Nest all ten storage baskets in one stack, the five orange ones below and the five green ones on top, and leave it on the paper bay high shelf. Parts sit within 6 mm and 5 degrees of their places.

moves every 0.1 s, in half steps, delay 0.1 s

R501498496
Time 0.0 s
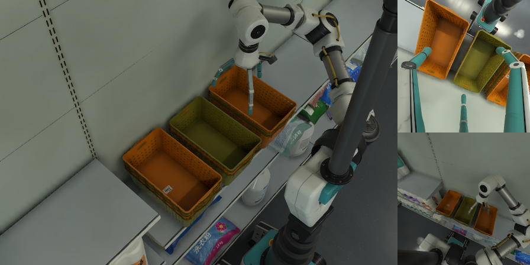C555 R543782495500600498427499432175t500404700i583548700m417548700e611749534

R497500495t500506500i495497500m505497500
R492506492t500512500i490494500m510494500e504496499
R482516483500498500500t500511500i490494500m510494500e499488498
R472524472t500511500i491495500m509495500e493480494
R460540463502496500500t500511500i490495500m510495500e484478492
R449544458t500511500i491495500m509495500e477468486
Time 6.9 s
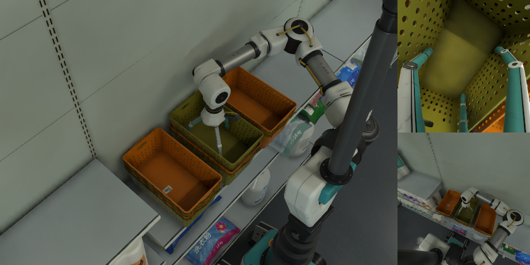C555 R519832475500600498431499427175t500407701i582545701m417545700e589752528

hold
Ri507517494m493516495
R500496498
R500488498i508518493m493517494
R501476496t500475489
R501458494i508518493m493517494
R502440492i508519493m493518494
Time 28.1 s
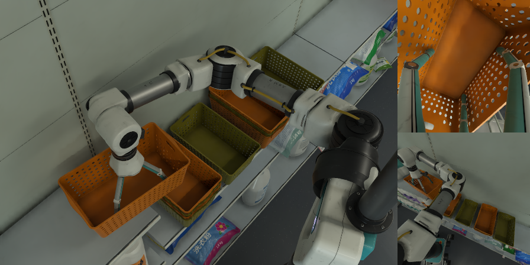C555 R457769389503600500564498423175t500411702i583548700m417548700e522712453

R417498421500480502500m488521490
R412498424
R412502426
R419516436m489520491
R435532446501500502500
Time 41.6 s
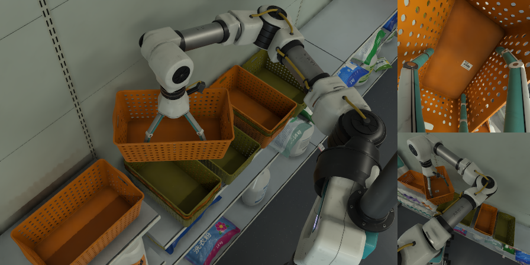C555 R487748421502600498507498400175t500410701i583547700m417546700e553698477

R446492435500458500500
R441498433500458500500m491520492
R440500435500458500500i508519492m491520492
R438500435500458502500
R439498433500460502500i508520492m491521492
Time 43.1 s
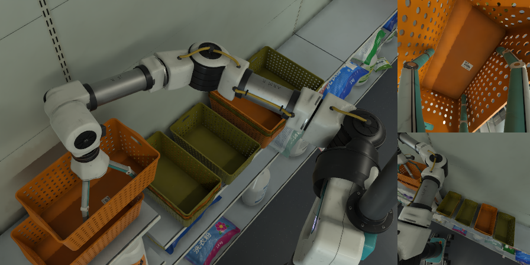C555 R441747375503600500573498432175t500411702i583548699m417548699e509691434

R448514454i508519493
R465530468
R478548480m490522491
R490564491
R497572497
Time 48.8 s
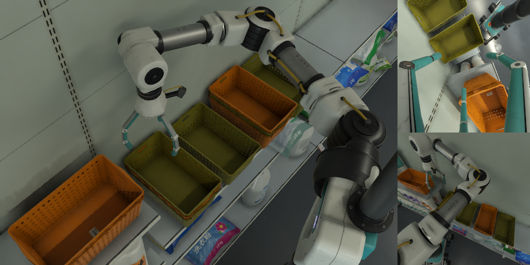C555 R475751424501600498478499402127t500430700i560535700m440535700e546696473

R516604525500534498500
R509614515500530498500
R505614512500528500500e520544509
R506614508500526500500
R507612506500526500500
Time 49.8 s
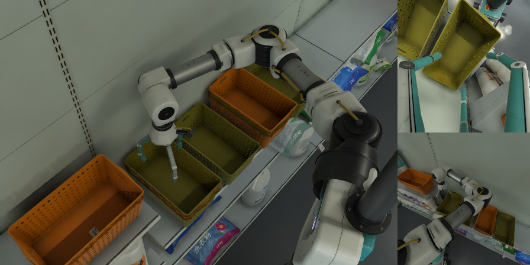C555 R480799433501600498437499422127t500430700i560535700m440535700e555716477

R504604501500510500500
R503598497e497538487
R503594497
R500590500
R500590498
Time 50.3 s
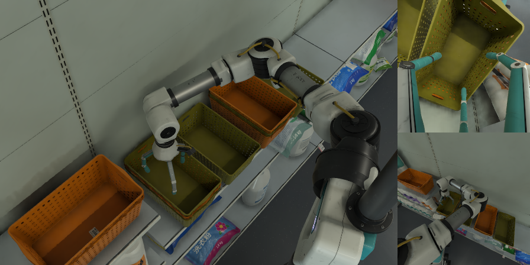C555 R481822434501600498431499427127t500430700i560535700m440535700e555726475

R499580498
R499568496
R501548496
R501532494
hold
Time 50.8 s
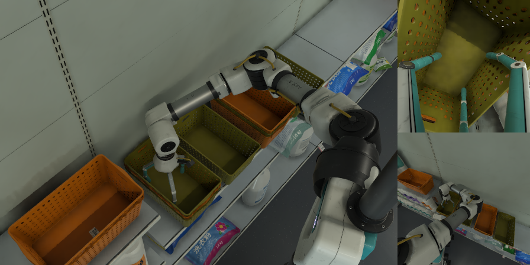C555 R481840434501600498432499427127t500430700i560535700m440535700e553734471

R501504496
hold
hold
Rt500493500i506503500m494503500
Rt500488500i511506500m489506500
Rt500484500i514508500m486508500
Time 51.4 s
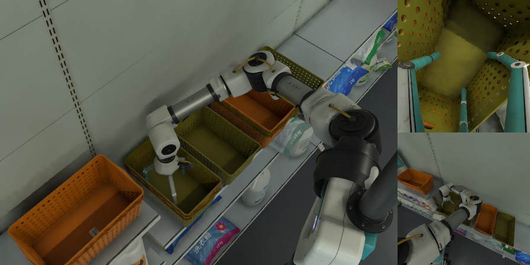C555 R481842434501600498432499427136t500425700i564537700m436537700e553735471

Rt500484500i514508500m486508500
Rt500487500i512507500m488507500
hold
Rt500494498
R502500499i502503499m497504499
Rt500493497i502504498
Rt500492497i502504498m497505498
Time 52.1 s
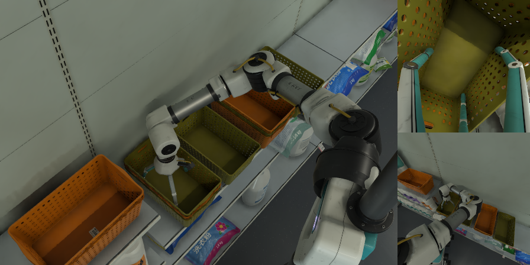C555 R481842434501600498432499427174t500409701i582546701m418546701e553735471

Rt500490497i503505498
Rm497506497
Rt500489496
Rt500488495i503506498
R501494496t500487495i503507498m497507498
R503486497t500486495m497508498
R503470495t500485495i503508498
R503450495501500502500t500485494m496509497
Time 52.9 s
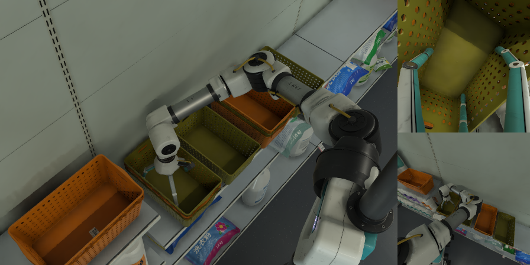C555 R481842434501600498432499427174t500408701i583545700m417545700e553735471

R504430493t500484494i504509497m496510497
R506412493t500483493i504510497e512458519
R508404492t500482493m496511497
R510404492t500481493i504511497
R511414497t500481492i504512496m495512496
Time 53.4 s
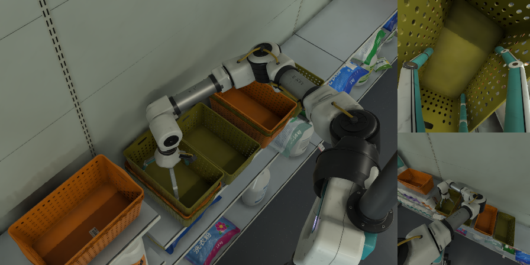C555 R482827433500600498432498427174t500408701i583545700m417545700e556728475

R516422504t500480492m495513496
R522436518t500479491i505513496
R533454533500500500500t500478491i505513496m495514496
R547474549t500477490m495514495
R558488562t500476490i505514495m494515495
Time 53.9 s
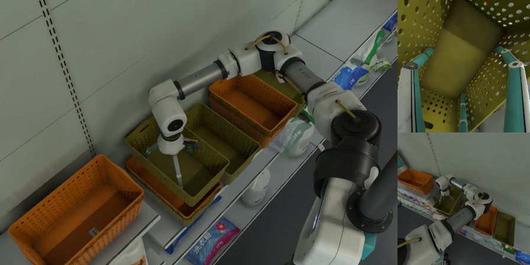C555 R485811436500600498432498427174t500408701i583545700m417545700e561721479

R567494571i505515495
R571496578t500475490m494516495e593478524
R576498583i506516495
R577498588t500475489m494517494
R575502585i506517495m494518494
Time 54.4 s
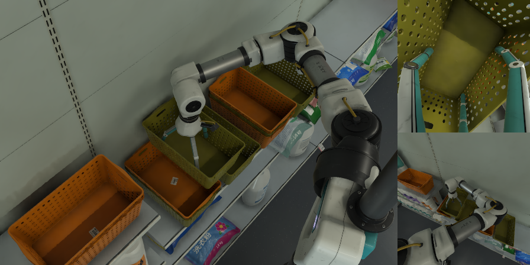C555 R499810452499600498432498427174t500408701i583545700m417545700e580717484

R573500578i506517494m493518494
R565500570i506518494
R558502562m493518493
R547514549
R536532538i507518493m493518493
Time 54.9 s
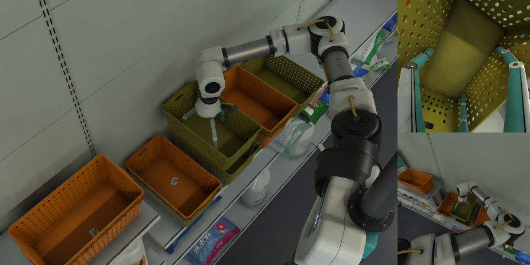C555 R515811470500600498432498427174t500409701i583547700m417547700e599714486

R523552522m493519493
R512564511
R504572501m492519493
R502574500
R500576500i507518493e476522498
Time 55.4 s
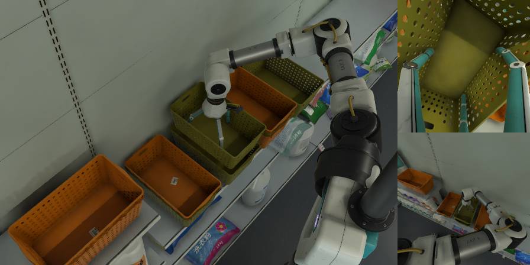C555 R519823476500600498432498427175t500410701i583547700m417547700e602716485

R498574500
R498568500m492519493
R499560498i507518494
R500548498
R502538499
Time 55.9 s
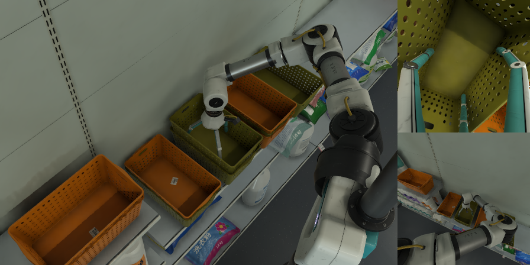C555 R519839476500600498432498427175t500410701i583548699m417548700e596721484

R500530500m491519493
R500524498i508518493
R501518496
hold
Rm492519492
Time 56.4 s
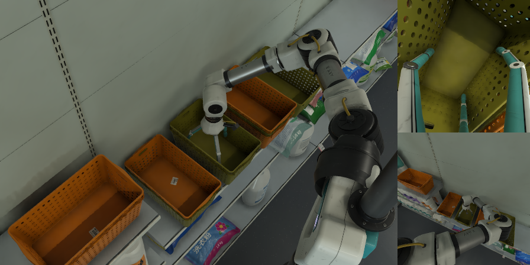C555 R519847476500600498432498427175t500410701i583548700m416548700e593725484

hold
hold
Rt500494496i497503498m503503498
Rt500504498i491496500m509496500
Rt500508498i489494500m512494500
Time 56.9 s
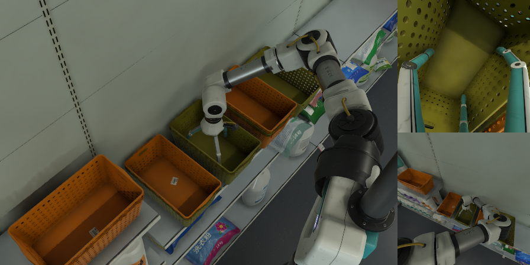C555 R519847476501600498432499427174t500410700i582548699m417548698e593725484

Rt500512500i489492501m512492501
Rt500513500i489493500m511493500
Rt500511500i489493500m510493500
Rt500505500i496497500m504497500
Rt500502500i498499500m502498500
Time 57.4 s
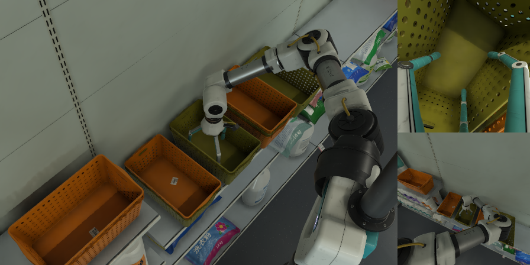C555 R519847476500600498432498427131t500429699i562536699m437536699e593725484

R501492496t500501500i498499500m502499500
R499484496i498499500
R499470496
R499452498
R499434498
R501416496
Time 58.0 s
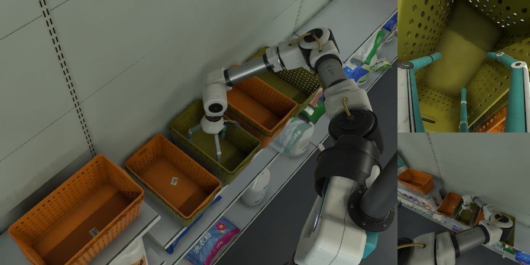C555 R519843476500600498432498427128t500430699i561535699m439535699e595723484

R501406494500500498500
R500402492
R492410483
R478420472
R461438457e472488503
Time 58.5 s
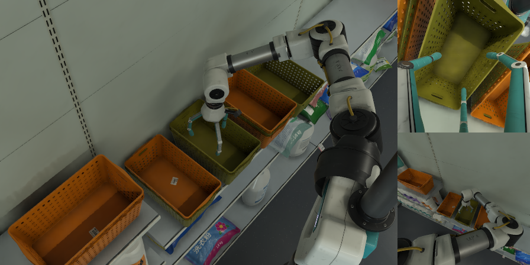C555 R519824475500600498432499427128t500430699i561535699m439535699e600717485

R450460444
R439478431
R433490421
R427494413
R426496411
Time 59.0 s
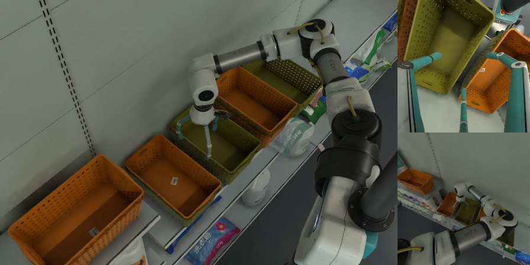C555 R508816464501600498432499427128t500430699i561535699m439535699e589717485

R426496411e409516483
R425498415
R426502417
R431508423
R441520431
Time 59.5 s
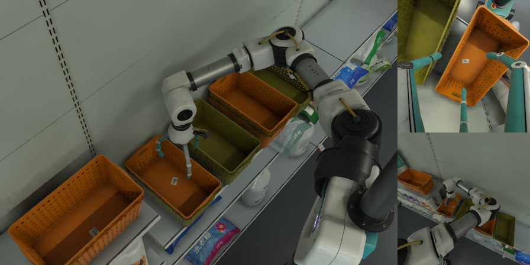C555 R491816445501600498431499427128t500430699i561535699m439535699e568721481

R452540444
R469562461e457530475
R483578477
R495586488
R501590494
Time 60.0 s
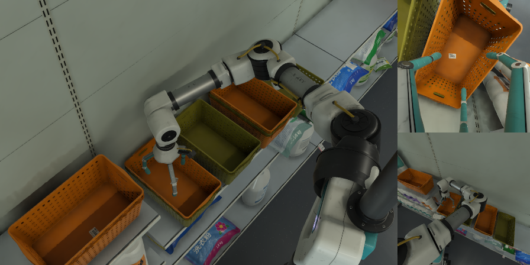C555 R481826434501600498431500427128t500430699i561535699m439535699e555727474

R503586497
R502576499
R502558499
R502542500
R502524499
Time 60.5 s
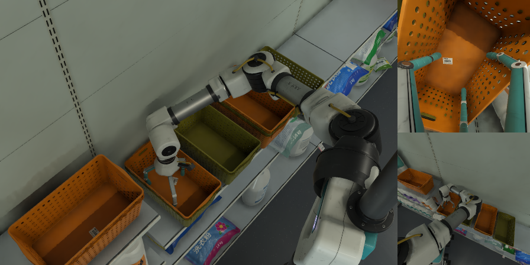C555 R481844434501600498431499427128t500430699i561535699m439535699e553736470

hold
R500502498
hold
hold
hold
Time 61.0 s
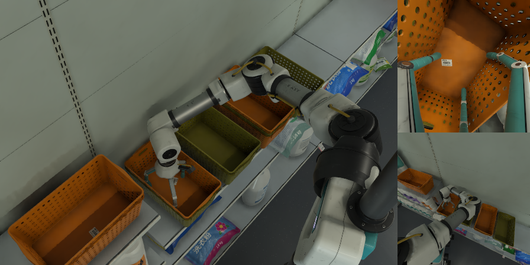C555 R481848434501600498432499427128t500430699i561535699m439535699e553738470

Rt500495500i504502500m496502500
Rt500490500i509505500m491505500
Rt500485500i513507500m487508500
Rt500484500i514508500m486508500
Rt500485500i513508500m487508500
hold
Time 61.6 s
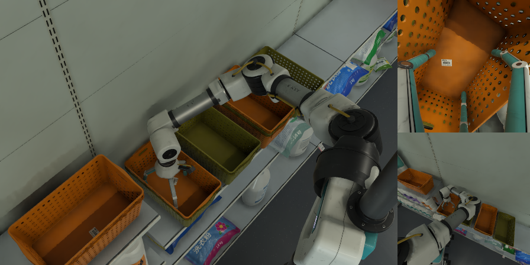C555 R481848434501600498432499427162t500412699i576543699m425544699e553738470

hold
Rt500493498i503503499m497503499
Rt500492498i503504499m497504499
Rt500491498m497504499
Rt500490497i503505498m497505498
Rt500490496m496506498
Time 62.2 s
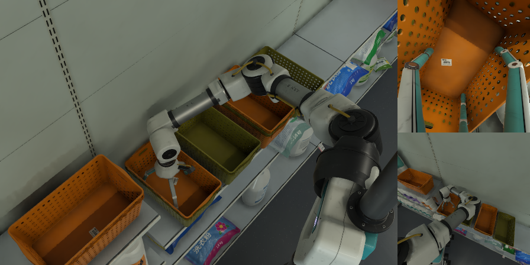C555 R481847434501600499432499427173t500408702i582545701m418545701e552738470

Rt500489496i504506498
Rt500488495i504507498m496507498
R502496499t500487494m496507497
R503488497t500486494i504508497m496508497
R503472497t500485494i504508497m496508497
R503454495t500484494i504509496m495509496
R503434495t500483494i505510496m495510496
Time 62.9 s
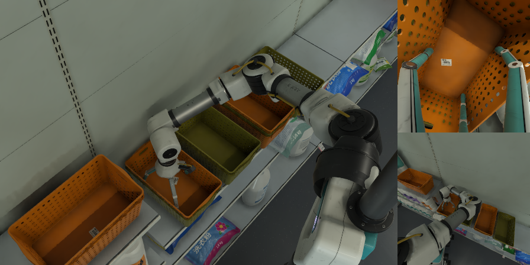C555 R481846434501600498432499427174t500408701i583545700m417545700e553737470

R504418493e511460521
R503402495500500502500t500482493i505511496m495511496
R504390493t500481492m495512496
R506382493t500480492i505512496
R506380493t500479492i505513496m495513496
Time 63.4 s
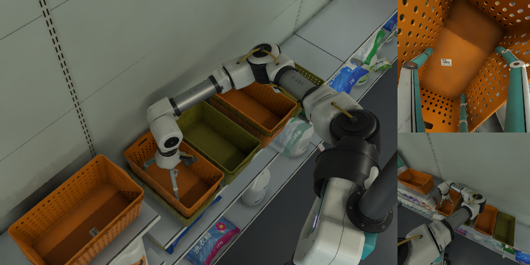C555 R482829433499600498432498427174t500408701i583545700m417545700e556729475

R508382494499496498500t500478491i506513496
R507382489499490498500i506514496m494514496e507448514
R509384488500482498500t500477490m494515496
R512384486500476498500t500476490i506515495
R516386487500470498500t500475490m494516495
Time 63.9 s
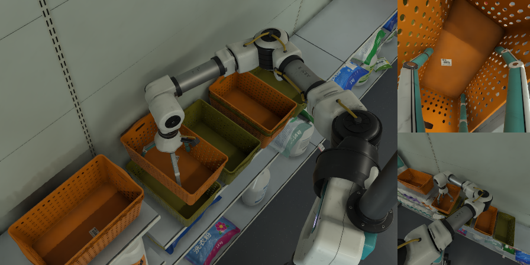C555 R483803432500600497435498424174t500408701i583545700m417545701e558718478

R518384488500466500500t500475489i506516495m494516494
R518386486500464500500m493517494
R520386487500462500500i507517494
R520386485500462498500m493518494
R520382487500464498500i507517494m493518494e507450504
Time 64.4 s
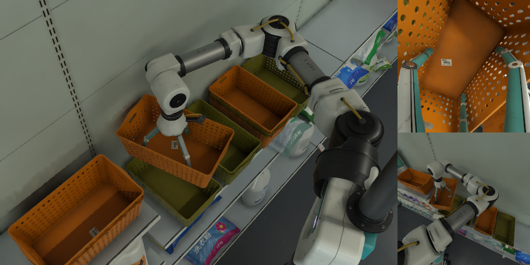C555 R486778430500600497456498410174t500408701i583546700m417546701e560708480

R518382486500464498500i507517494m493518493
R517380484500462500500i507518493
R512390478500460500500m493519492
R503400472500460500500i507518493
R489420464502460499500m492519493
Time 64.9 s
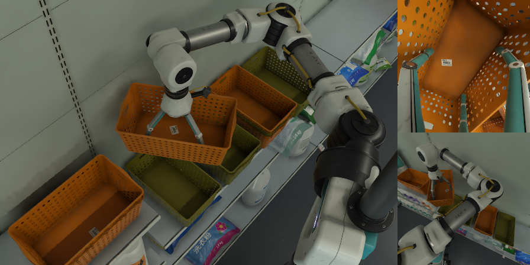C555 R490753427501600497484498401175t500409701i583547700m417547700e560697480

R474438456502460499500
R464460447500460500500i507518493e449468473
R455476441500460500500e450462469
R448488437500460500500i507518494m492519493
R442494436500458500500
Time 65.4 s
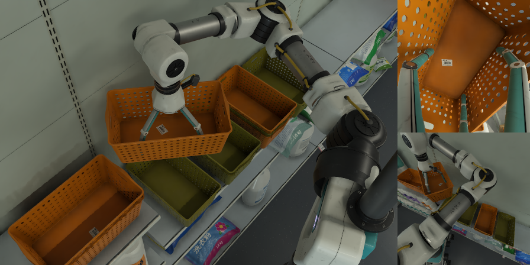C555 R484741418502600498515498401175t500410701i583547699m417547700e549690474

R438496435500460500500i507518494
R438498435500460502500
R441498433501460502500i507519493
R443498434501458502500m491519493
R441498433500458502500
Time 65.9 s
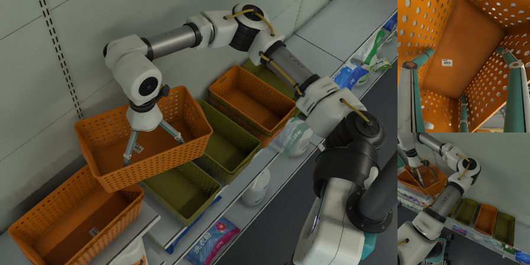C555 R470741404503600499545498411175t500410701i583548700m417548700e534687463

R435500430500460502500
R428500426500464502500m492520492
R423500423501470502500
R417500421501480502500t500472489
R415500421500488502500i508518493
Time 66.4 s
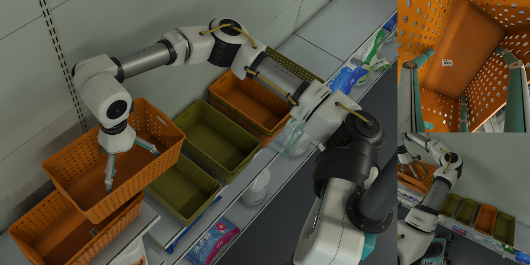C555 R455741388503600500569498428175t500411701i583548700m417548700e519687448

R416498425
R422498433m491519492
R432502441m491519492
R445512449
R459526459501500502500
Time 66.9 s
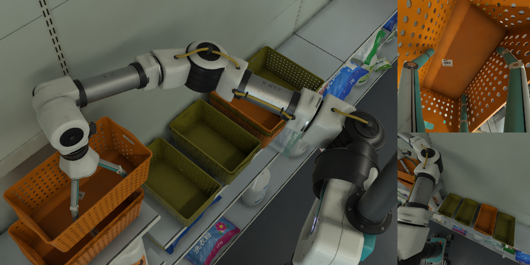C555 R437742373503600499573497431175t500411702i583548700m417548700e507686427

R474544473i508518492
R486558484
R496568493
R501570496i508517493
R502572499
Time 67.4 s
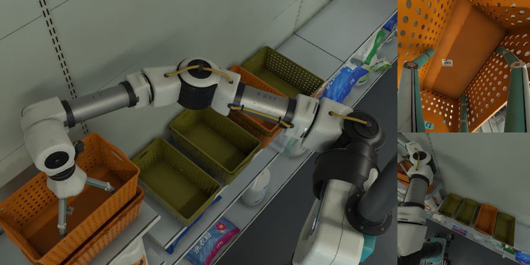C555 R431752367503600500573498432175t500411702i583549699m417548700e503691420

R505566497
R503560497
R503548497
R501538494
R501528494
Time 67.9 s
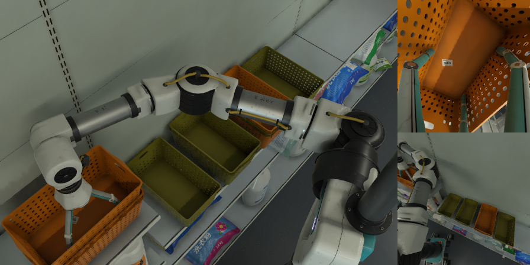C555 R431766368503600500573498431175t500411702i584548699m417548700e503698421

R501524494i508517494
R503518497
hold
Rm491519492
hold
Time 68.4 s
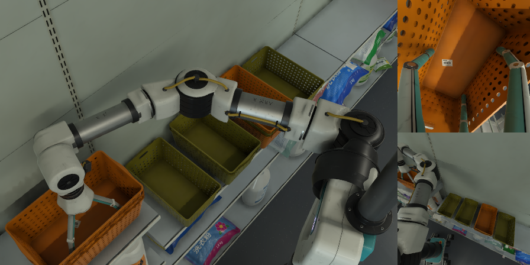C555 R431772367502600500573498431175t500411702i584548700m417548700e503701421

hold
Rt500494496i497502498m502503498
Rt500504498i491496500m509496500
Rt500507498i489494500m511494500
Rt500512500i489492501m511492501
Rt500512500i490493500m510493500
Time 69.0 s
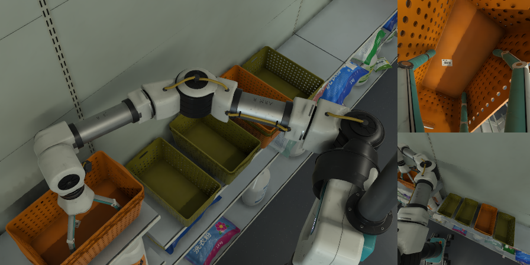C555 R431772367502600500573498431156t500417699i573543699m427543699e503701422

Rt500511500i490494500m511493500
Rt500505500i496497500m504497500
Rt500503500i496497500m504498500
Rt500514500i482490501m518490501
R501494496t500503500i497498500m503498500
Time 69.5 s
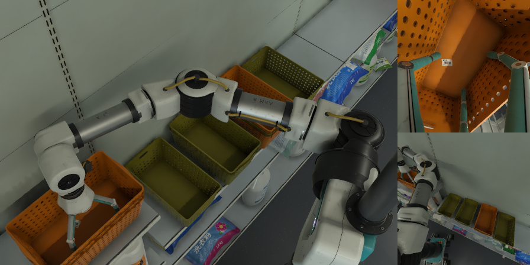C555 R431772367502600500573498431128t500430699i561535699m439535699e503701422

R500486498t500496500i503502500m496502500
R500470498
R501454496
R503434497502500500500
R503416497
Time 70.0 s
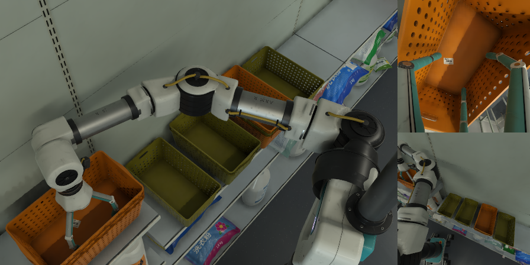C555 R431766367502600500573498431127t500430700i560535700m440535700e503699421

R505404497
R505402497
R510408502500502500500
R517418513500508500500
R528438528500514500500
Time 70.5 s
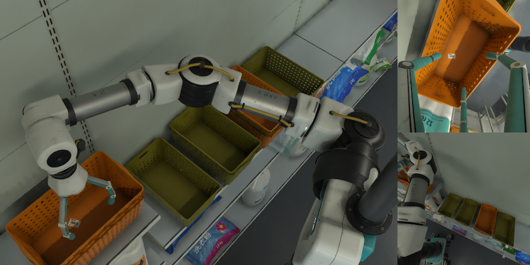C555 R432747368502600500572499431127t500430700i560535700m439535700e504689420

R541460543500520500500
R551480558500526500500
R561494569500530498500
R569500577500534498500
R573502585500536498500
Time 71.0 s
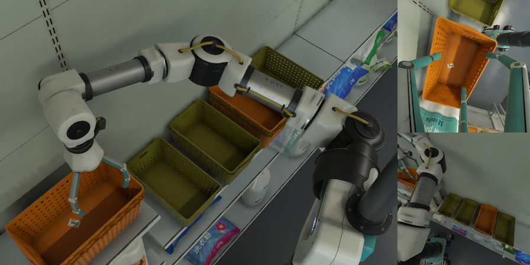C555 R441740380502600500559499419127t500430700i560535700m439535700e510685433

R575500587500538498500
R576498590500538498500
R577500588500540498500
R577502586500540498500
R577504586500538498500
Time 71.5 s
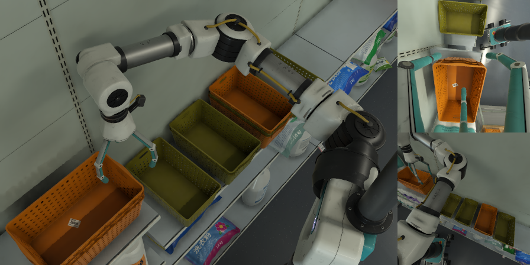C555 R458741401502600500533499406127t500430700i560535700m439535700e524686454

R577506588500536498500e588506574
R577512588500534498500
R575518587500532498500
R576526583500530498500
R574532581500528498500
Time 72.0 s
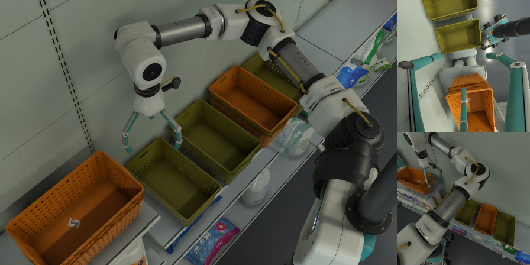C555 R474744421501600499507499400127t500430700i560535700m439535700e543688470

R572536580500526498500
R570542580500522500500
R569546577500520500500
R570550574500518500500
R571552572500520498500
